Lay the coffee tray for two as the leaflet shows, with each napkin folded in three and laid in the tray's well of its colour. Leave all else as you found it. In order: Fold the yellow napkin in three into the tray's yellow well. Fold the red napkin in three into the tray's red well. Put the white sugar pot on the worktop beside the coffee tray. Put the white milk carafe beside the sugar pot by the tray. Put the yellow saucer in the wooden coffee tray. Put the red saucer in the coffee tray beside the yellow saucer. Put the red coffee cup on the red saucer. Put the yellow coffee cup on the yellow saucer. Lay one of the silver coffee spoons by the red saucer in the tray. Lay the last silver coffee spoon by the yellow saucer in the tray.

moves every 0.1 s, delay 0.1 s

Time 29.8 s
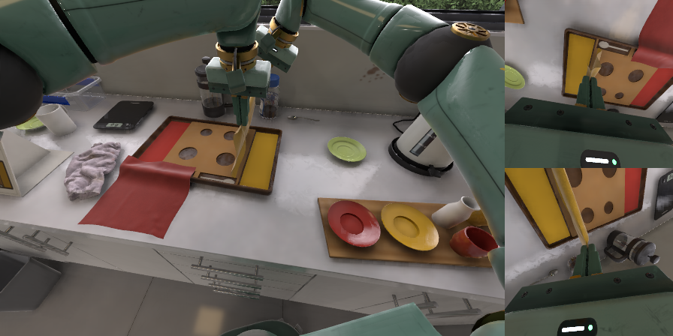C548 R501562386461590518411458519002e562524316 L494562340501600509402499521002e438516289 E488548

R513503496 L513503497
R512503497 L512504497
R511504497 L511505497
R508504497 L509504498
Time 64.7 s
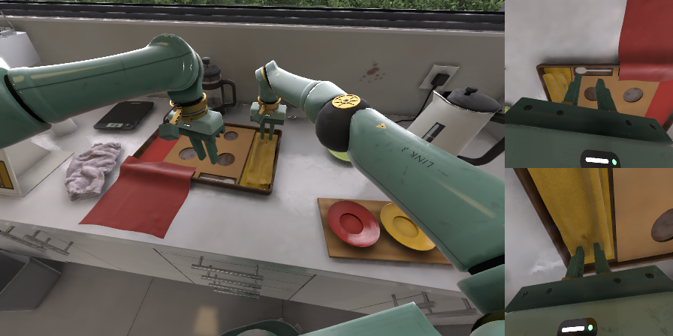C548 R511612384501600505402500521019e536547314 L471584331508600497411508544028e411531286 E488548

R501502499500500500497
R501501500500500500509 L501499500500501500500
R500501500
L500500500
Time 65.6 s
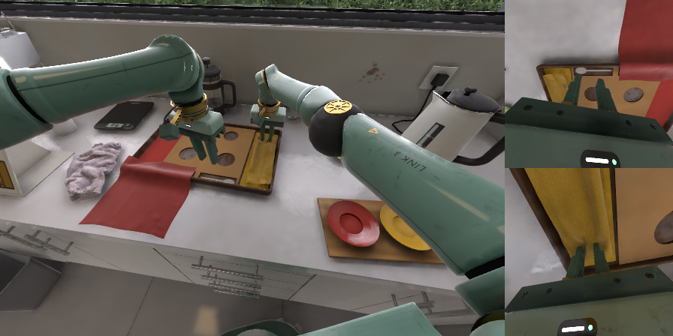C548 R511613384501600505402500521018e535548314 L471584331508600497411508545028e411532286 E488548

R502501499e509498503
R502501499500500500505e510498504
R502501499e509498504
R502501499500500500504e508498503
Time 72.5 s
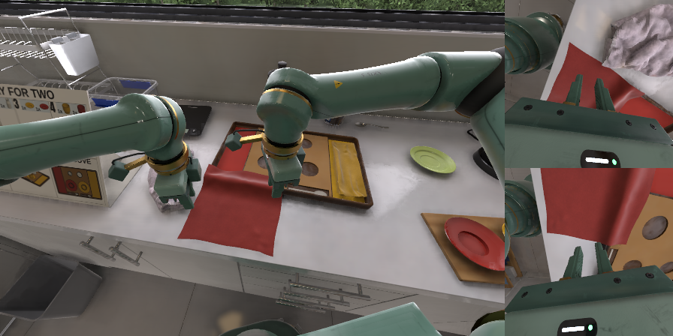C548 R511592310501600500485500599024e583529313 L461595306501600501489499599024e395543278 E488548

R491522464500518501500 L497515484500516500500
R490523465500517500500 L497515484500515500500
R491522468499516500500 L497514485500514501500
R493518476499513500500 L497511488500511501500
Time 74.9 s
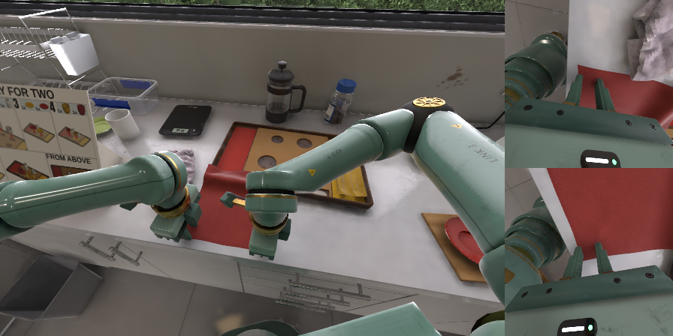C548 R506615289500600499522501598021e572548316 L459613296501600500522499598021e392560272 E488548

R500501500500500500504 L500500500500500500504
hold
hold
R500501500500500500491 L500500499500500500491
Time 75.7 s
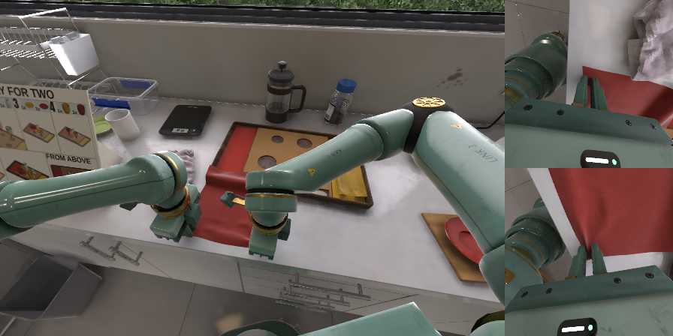C548 R505615289500600499522501597012e572548316 L459613296501600500522500598008e392560272 E488548

hold
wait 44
R500501500500500500494 L500500500500500500494
R500501500500500500494 L500500500500500500494
R500501500500500500505 L500500500500500500494
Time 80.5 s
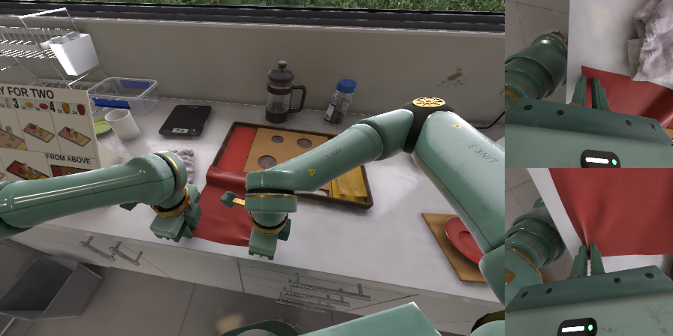C548 R505615289500600499522501597003e572548316 L459613296501600500522500598012e392560272 E488548

L500500500500500500507
hold
L500500500500500500497
hold
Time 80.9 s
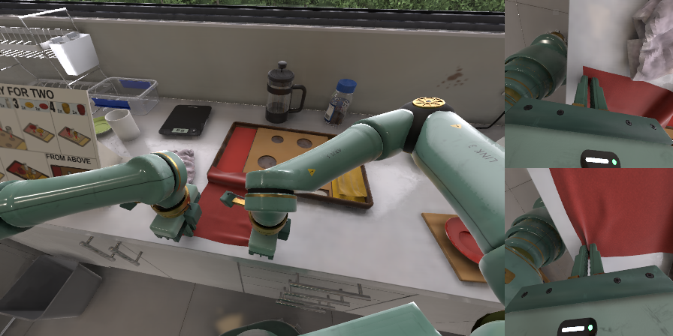C548 R505615289500600499522501597006e572548316 L459613296501600500522500598007e392560272 E488548

L500500499500500500508
hold
hold
R500501499500500500495 L500500500500500500495
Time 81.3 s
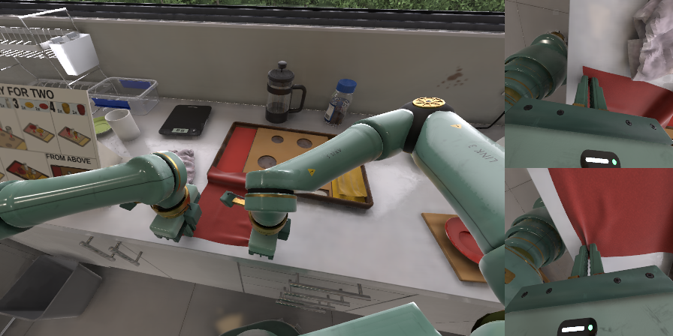C548 R505615289500600499523501597006e572548316 L459613296501600500522500598006e391560272 E488548

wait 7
L500501500
hold
hold
L500499500
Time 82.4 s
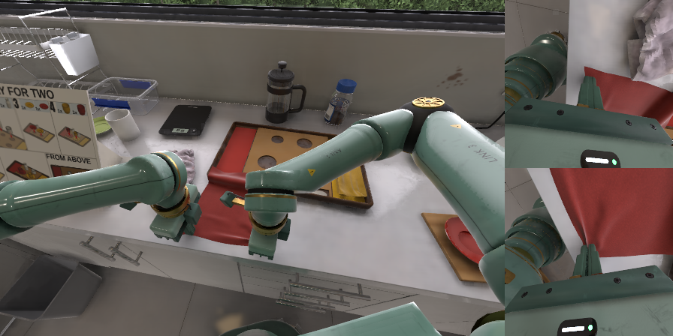C548 R505615289500600499523500597002e571549316 L459613296501600500522500598000e391560272 E488548

L500497500
L500495500
L500494500500500500514
L501495501500500500512
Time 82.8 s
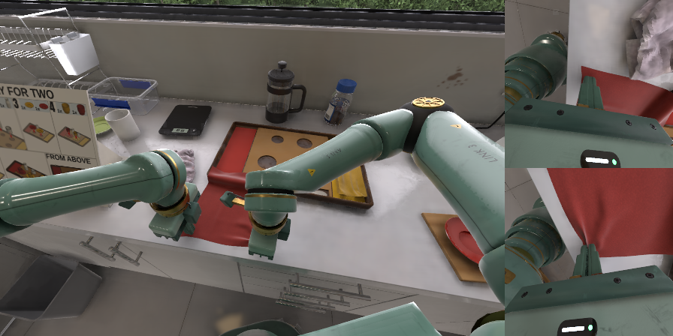C548 R505615289500600499523501597002e572548316 L459612296501600500522500598000e391559272 E488548

L501496503500500500511
L502497504
L502497505500500500506
L502498505
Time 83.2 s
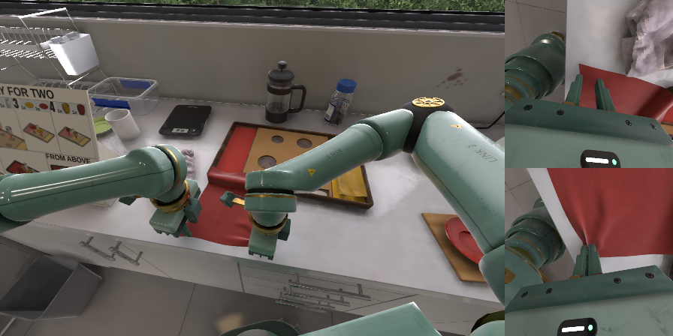C548 R505615289500600499523501597002e572548316 L460610298501600500522500598030e392558273 E488548

L501499504
L501500502
hold
hold
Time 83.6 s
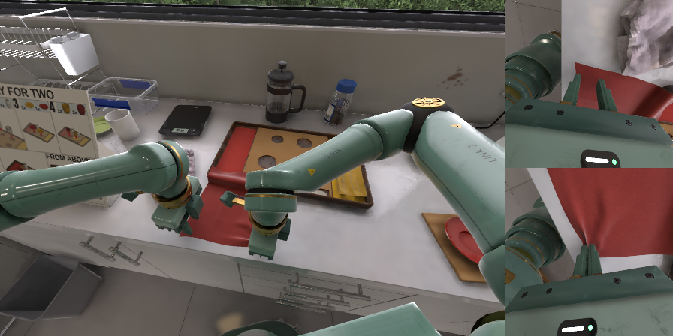C548 R505615289500600499523501597002e572548316 L460610299501600500522500598030e393558274 E488548

hold
L500501499
L500502499e500506498
L500504499
L500505499
L500505499
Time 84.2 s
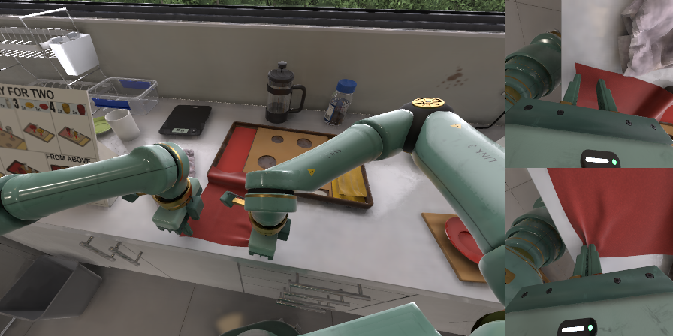C548 R505615289500600499523500597002e572549316 L460611299501600500522500598030e393560273 E488548

L500505499
L500504499
L500503499
hold
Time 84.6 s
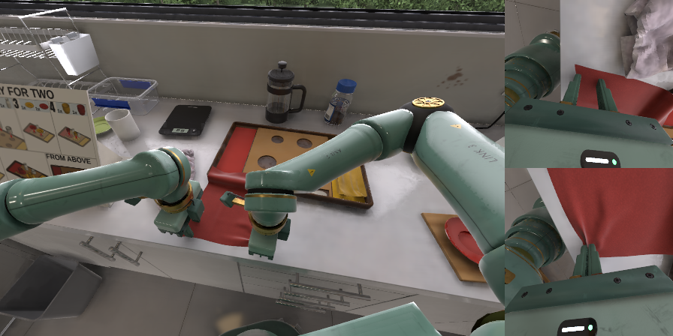C548 R505615289500600499523500597002e572549316 L460613299501600500522500598030e393561273 E488548

hold
L500503499500500500490
L500503499500500500490
hold
L499503500500500500504
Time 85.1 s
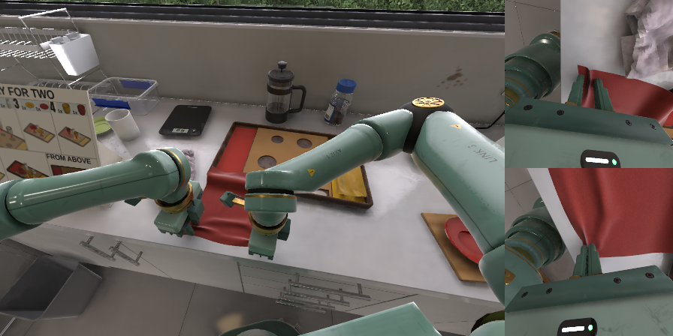C548 R505615289500600499523500597002e571549316 L460613299501600500522500598020e393561273 E488548

hold
hold
L500503500500500500490
L500503500500500500490
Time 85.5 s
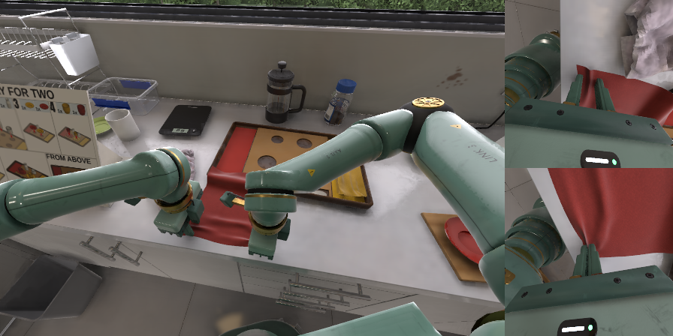C548 R505615289500600499523500597002e571549316 L460613299501600500522500598024e393561273 E488548

hold
L500502499500500500504
L500502499500500500497
hold
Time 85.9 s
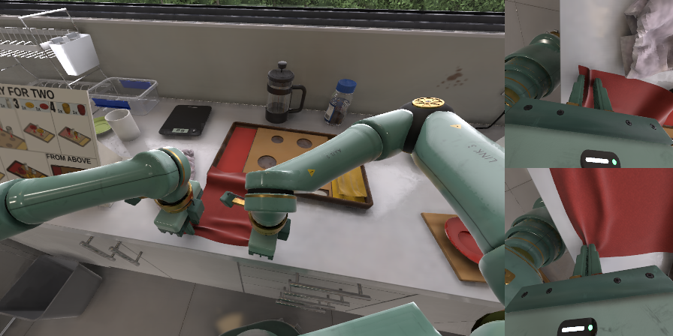C548 R505615289500600499523500597002e571549316 L460613299501600500522500598018e393561273 E488548

hold
hold
L499503500500500500495
hold
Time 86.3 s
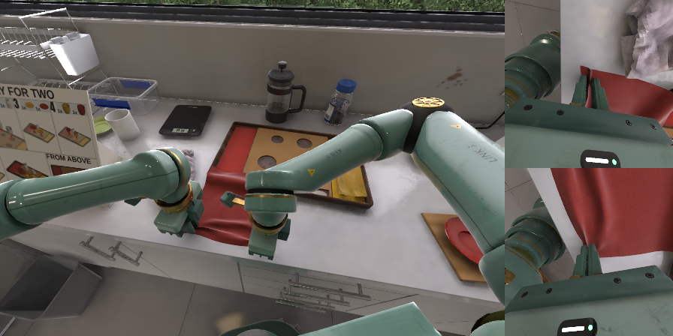C548 R505615289500600499523500597002e571549316 L460613299501600500522500597004e393561273 E488548

L500502500500500500504
hold
L500503500500500500495
hold
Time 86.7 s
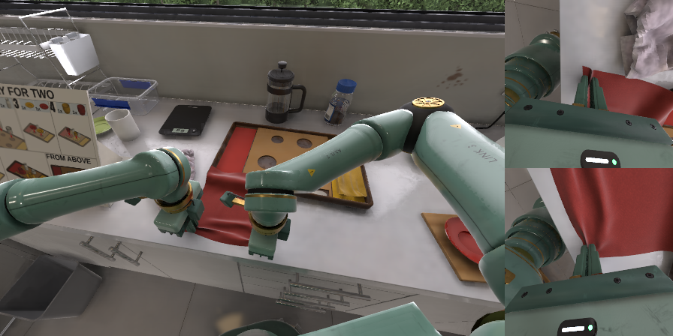C548 R505615289500600499523501597002e571549316 L460613299501600500522500597007e393561273 E488548

hold
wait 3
R501497500 L500498499
R502492501 L500493499
R502485503 L500484501
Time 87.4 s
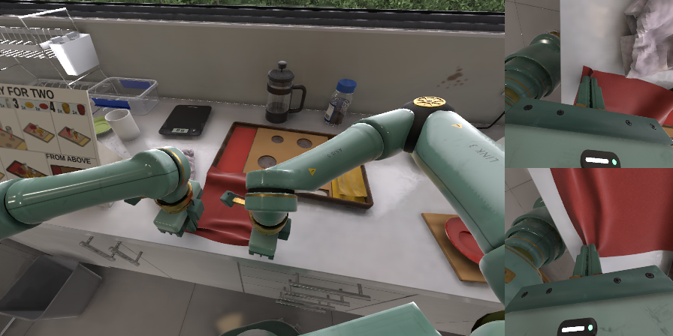C548 R506614289500600499523501597002e572548316 L460612299501600500522500597002e393561273 E488548

R503479504 L501477503
R503475505 L502475506
R502474505 L502475507
R502474506 L502475508
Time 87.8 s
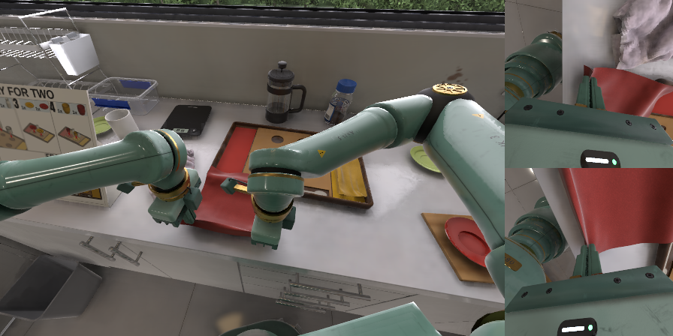C548 R507605291500600499523501597002e574543316 L461603301501600500522500597002e393554275 E488548

R503474508 L502474508
R503474509 L503474508
R503474510 L503475509
R503475511 L503475509
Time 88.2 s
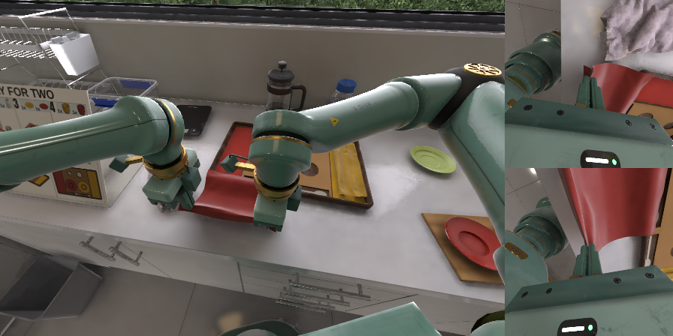C548 R508594294500600499522501597002e577536315 L462592304501600500522500597002e395546277 E488548

R503475511 L504474510e507484505
R503476511 L504475511
R503477511 L504476512
R504478511 L504477513
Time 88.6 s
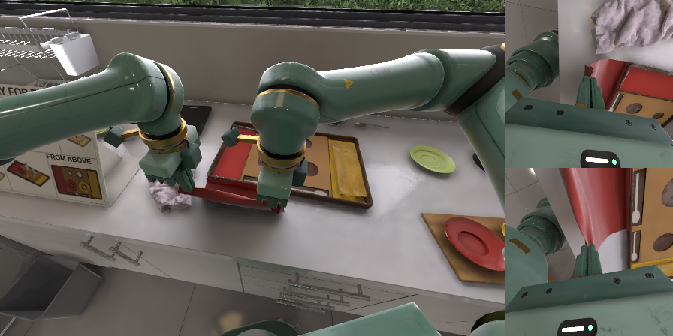C548 R509584300500600499522501597002e580529314 L463582309501600500522500597002e398539280 E488548

R504477512500499500500 L505477513
R504477514501498500500 L505477512501498500500
R504478515501497500500 L505477512501497500500
R505478516501497500500 L505477513500496500500
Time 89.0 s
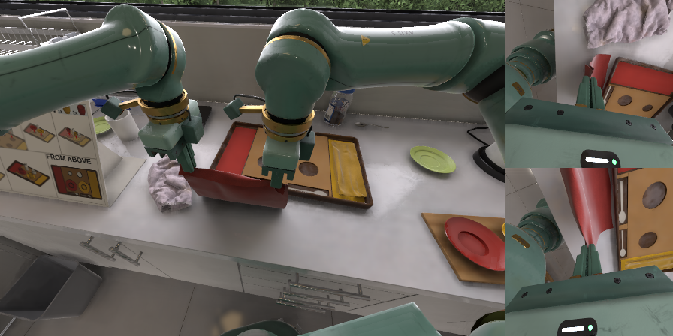C548 R510574305500600500520500598002e582523312 L465572315501600500521500598002e402531282 E488548

R505477517502497500500 L505477513500496500500
R507478518502496499500 L504478513500496500500
R507479518501496499500 L504479512501496500500
R507480519501496500500 L504480512501496500500
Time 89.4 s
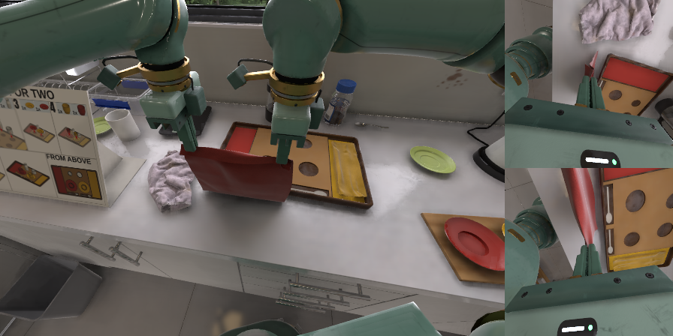C548 R513565313501600501515498599002e585517310 L467562320501600500515500599002e407523283 E488548

R507482520502496500500 L505482512500496500500
R507485520502495500500 L505486511500496500500
R507487520502494499500 L506488509501495500500
R506490522503492499500 L506491507501491500500
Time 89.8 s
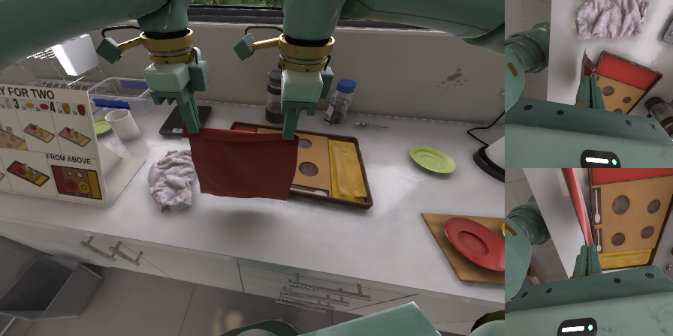C548 R516558322500600503508497600002e587512307 L469556325501600500509500600002e412518284 E488548

R505493524504489500500 L506492505500488499500
R505494525505487500500 L506493504500486499500
R506495526505486500500 L506494505500486499500
R506495526505486500500 L507495504501487500500
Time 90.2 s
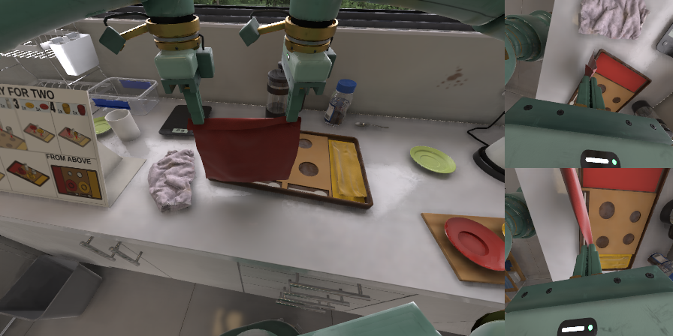C548 R518555332500600509492491599002e587510306 L472552328501600500491500600002e416514284 E488548

R505496527505487500500 L508497503500487499500e508498502
R504497527504487500500 L509498503500486499500
R503498525504487500500 L509499504500486499500
R502498523504486500500 L509499503501487499500
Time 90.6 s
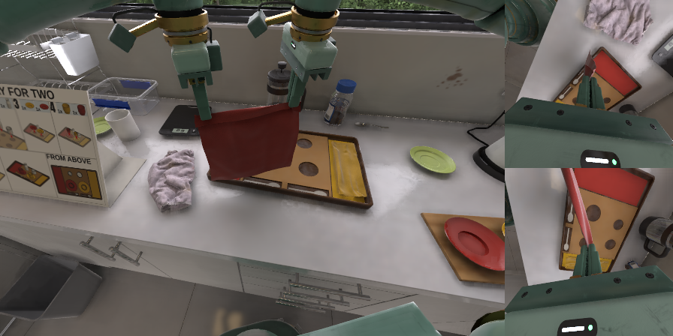C548 R520553344497599514472486595002e587509306 L475551330502600501471500596002e419512284 E488548

R501499521504486500500 L509500501501486499500
R500499521504487501500 L509500501501486499500
R499499521504487501500 L510499502501486499500
R499499521504486501500 L511499501501486499500
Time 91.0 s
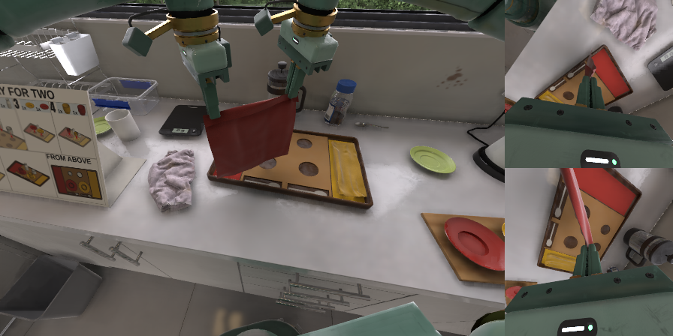C548 R520553354493598518454481586002e586510306 L479551331503600502452499588002e423510285 E488548

R499500520505486501500 L511499501501486499500
R499500520505487501500 L511499501500487499500
R500500520504487501500 L512499502500487499500
R499501519504487502500 L513499503501486499500
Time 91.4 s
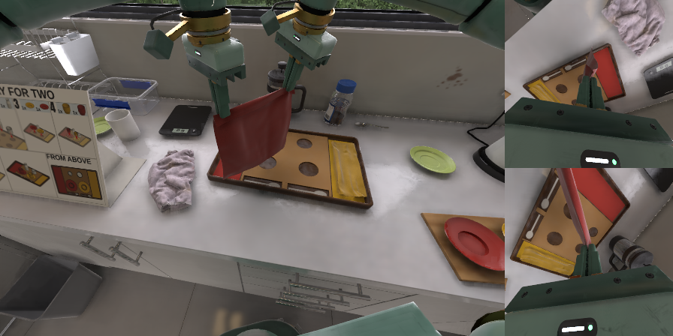C548 R520553362488597522437475574002e585512308 L484551332504600504435500576002e427508285 E488548

R498501519504487503500 L514501503501486499500
R497501518504486503500 L514502503501487499500
R497502518504486503500 L515502504501487499500
R497502519504487503500 L514502506501486500500
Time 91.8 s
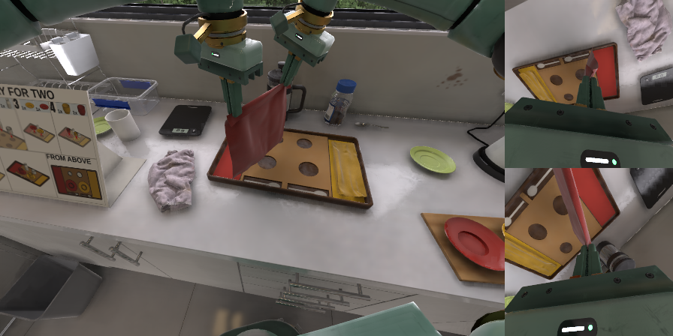C548 R519554371479595524425469558002e583514309 L490552333504600506421500562002e432507285 E488548

R496502519504487503500 L513502506501486500500
R494501519503487504500 L514502507501487499500
R493500518503487504500 L513502508501487499500
R493500518503487503500 L513503509501487500500e518509503
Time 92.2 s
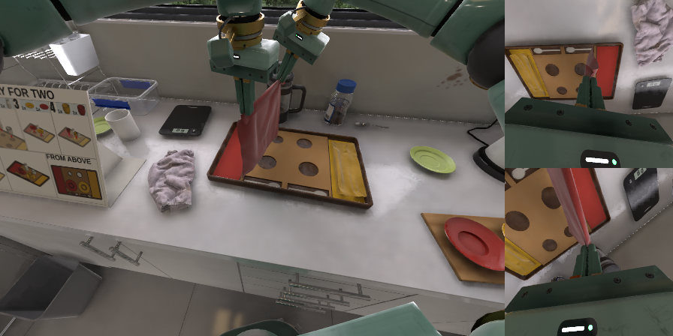C548 R517555379470593523417463541002e580517311 L496553337503600507410500544002e440507285 E488548

R493501516503488503500 L512503508501488500500e517513505
R494500512502491502500 L510503507501490499500e513510503
R496500509501494501500 L506502505501493499500e508507502
R498498504501497501500 L503500502
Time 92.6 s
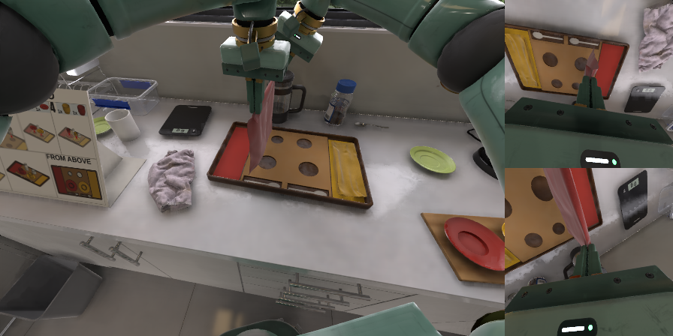C548 R514555385463591520413459526002e573520314 L501554340503600509404500529002e447511286 E488548

R499499500 L501500500501499500500
hold
hold
hold
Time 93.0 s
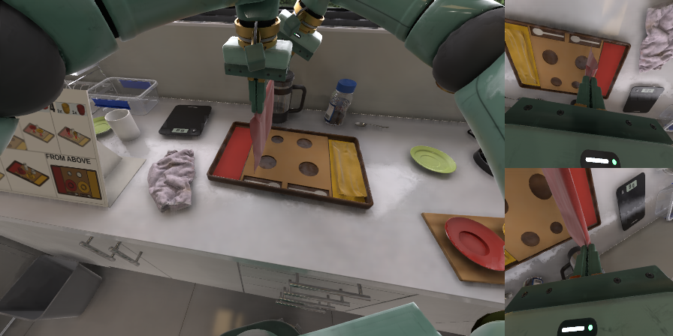C548 R514555386462590520413458525002e571520314 L502554340502600510404500527002e448511287 E488548

hold
hold
B501501500
B503505502
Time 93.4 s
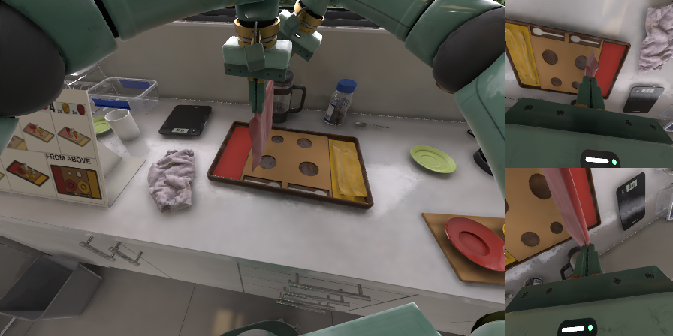C548 R514555386462590520413458525002e571520314 L502554340503600509404500527002e448511287 E488548

B507511504
B511517506
B514522508
B517525509
